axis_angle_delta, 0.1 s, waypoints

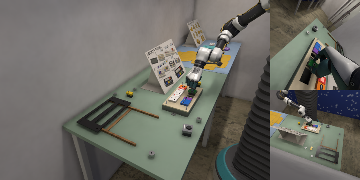R 328 -416 69, 3 -11 -99, 96 27 0, 10, tips 17 29 124, 17 62 125, 7 45 63, -11 43 56, -22 42 51. Base. Camera 1183 75 599, -55 -68 -48, -76 65 -4

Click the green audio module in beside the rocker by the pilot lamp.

position: 0.0 0.0 -0.5; rotation: 0.89 0.12 -0.43 0.3; gripper: 0.0; thumb: 0.2 2.8 -1.1; index: 0.3 -2.7 -1.2; middle: 0.0 0.0 0.0; ring: 0.1 -0.1 0.0; little: 0.1 -0.1 0.0
base: 0.0 0.0 0.0
